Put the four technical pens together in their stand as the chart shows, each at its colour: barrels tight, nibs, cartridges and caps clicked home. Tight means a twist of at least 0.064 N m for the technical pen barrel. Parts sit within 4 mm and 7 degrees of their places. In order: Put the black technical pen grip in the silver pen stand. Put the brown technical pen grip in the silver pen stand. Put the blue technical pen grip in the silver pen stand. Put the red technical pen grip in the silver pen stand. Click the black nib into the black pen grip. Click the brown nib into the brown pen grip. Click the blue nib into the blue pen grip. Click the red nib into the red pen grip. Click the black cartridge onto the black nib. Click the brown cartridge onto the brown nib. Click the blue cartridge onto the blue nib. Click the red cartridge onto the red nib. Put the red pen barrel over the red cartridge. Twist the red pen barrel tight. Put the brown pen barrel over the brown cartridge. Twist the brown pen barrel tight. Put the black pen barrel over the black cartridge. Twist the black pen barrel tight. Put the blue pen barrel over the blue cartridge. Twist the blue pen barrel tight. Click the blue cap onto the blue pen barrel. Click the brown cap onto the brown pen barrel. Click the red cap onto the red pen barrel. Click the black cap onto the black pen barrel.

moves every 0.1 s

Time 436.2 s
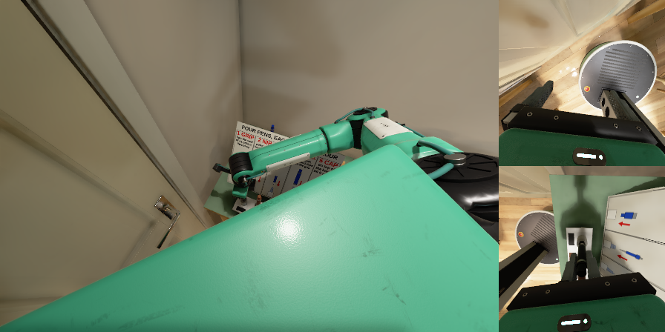C560 R494690326500600501521499598018e582611342 L425746219500600500590500543110e427631148 E474560

R501502499
R501499499
hold
hold
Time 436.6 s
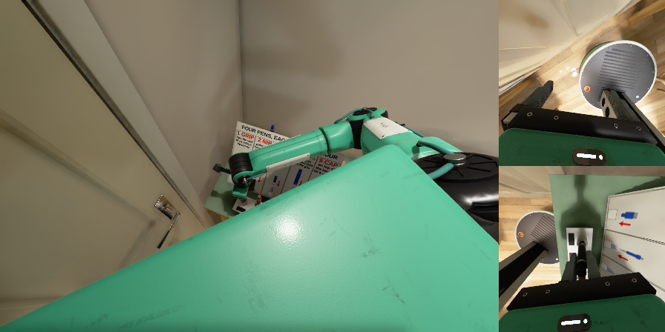C560 R494690325500600501521499598018e582611342 L425746220500600500590500543110e427631148 E474560

hold
hold
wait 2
R501500500500506500500
R501500500500514500500
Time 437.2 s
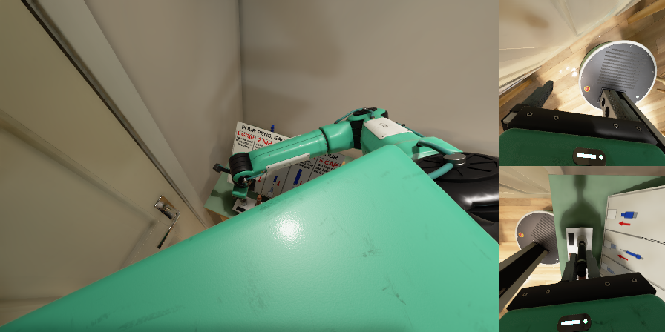C560 R494690326500600501524499597018e582611341 L425746219500600500590500543110e427631148 E474560

R501500500500518500500
R501500499500519500500
R500500499500519500500
R500501499500519500500
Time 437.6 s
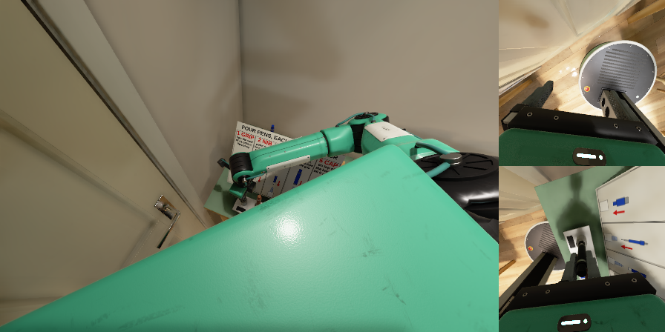C560 R494690326501600500550499587018e583613339 L425746219500600500590500543110e427631148 E474560

R500501499501519500500
R500500499501519500500
R500500499500519500500
R500500500500519500500
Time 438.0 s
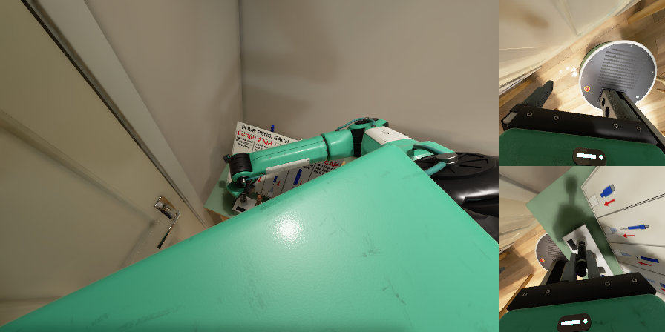C560 R494691326501600501569499572018e583616337 L425746219500600500590500543110e427631148 E474560

R501501500500519500500
R501501500500519501500
R501500500500519501500
R502500499501519500500
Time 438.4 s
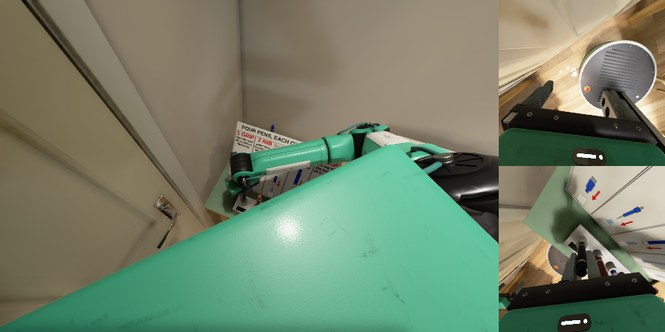C560 R494691326500600500588500547018e585618334 L425746220500600500590500543110e427631148 E474560

R502500499501519499500
R501501499501519499500
R501501499500518500500
R501501499500518500500
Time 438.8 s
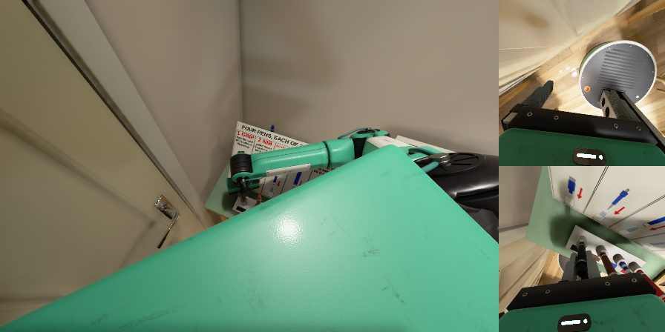C560 R494691326500600500598500521018e585621331 L425746220500600500590500543110e427631148 E474560

R501501499500519500500
R501500499500519499500
R501500499500512499500
R501500499500505500500
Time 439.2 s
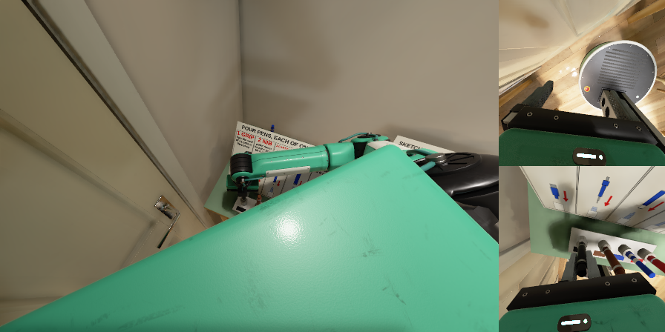C560 R494691326501600500600499497018e586623329 L425746220500600500590500543110e427631148 E474560

hold
R501501499
hold
hold
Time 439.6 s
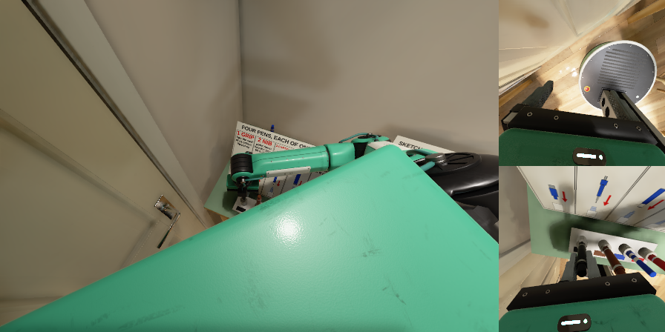C560 R494691326500600500600500496018e586623329 L425746220500600500590500543110e427631148 E474560

R500501499500504499500
R500501499500508499500
R500501499500510500500
R500501499500513500500
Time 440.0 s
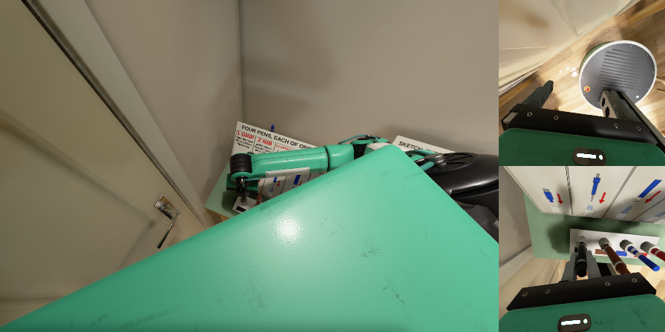C560 R494691326501600500599499484018e585624328 L425746220500600500590500543110e427631148 E474560

R501501499500523500500
R501501499500534500500
R501500499501543501500
R501500499501548500500e501518476
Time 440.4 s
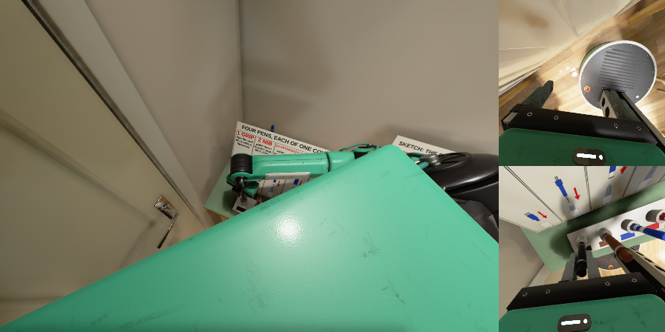C560 R494691326500600500578500437018e586628323 L425746220500600500590500543110e427631148 E474560

R500501499500549500500e499519474
R500501499500549500500e498518474
R501500499500550500500e497518474
R501500499500550500500e497516476
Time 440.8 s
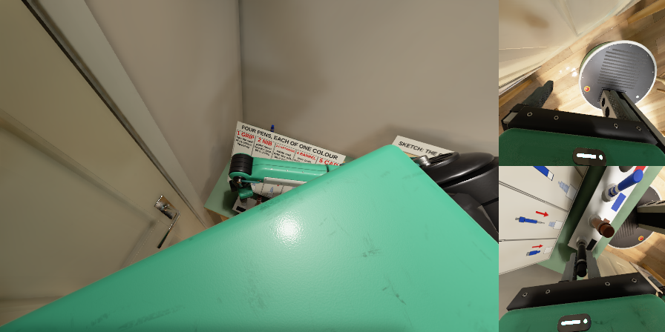C560 R494691326500600500517500401018e585636312 L425746220500600500590500543110e427631148 E474560

R501500500501550500500e498509486
R501500500501549500500e499502496
R501501500500549500500e500500501
R500501500500549500500e499501499
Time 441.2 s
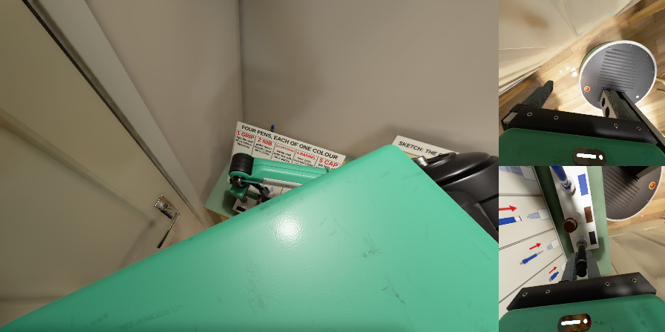C560 R494691326500600499448500414018e585638309 L425746220500600500590500543110e427631148 E474560

R500501500501550500500e499502498
R501500500501548500500e500500500
R501501500501543500500e500501498
R501501500501536500500e500499500
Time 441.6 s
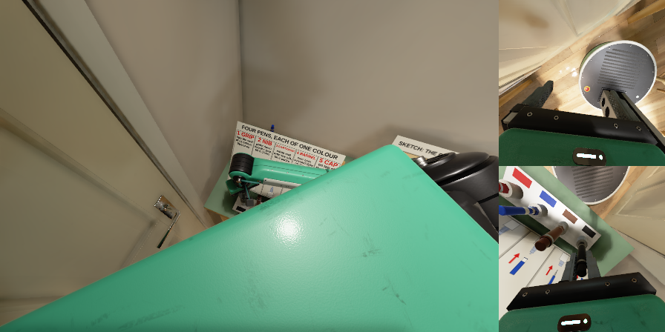C560 R494692326500600500407500464018e585638308 L425746220500600500590500543110e427631148 E474560

R501500500501528500500e499500500
R501500500500518500500
R501500500500509500500
hold
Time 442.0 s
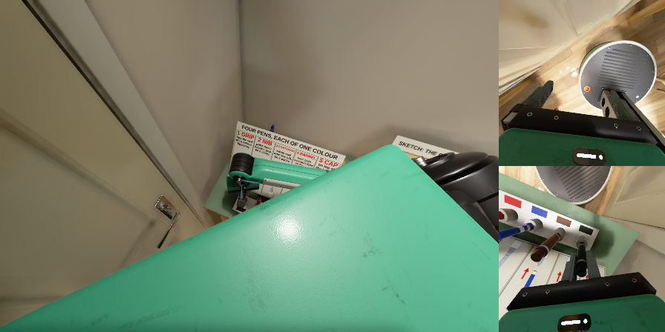C560 R494692326500600500401499486018e585639307 L425746220500600500590500543110e427631148 E474560

hold
R501500500501500499515
R501500500501500499512
hold
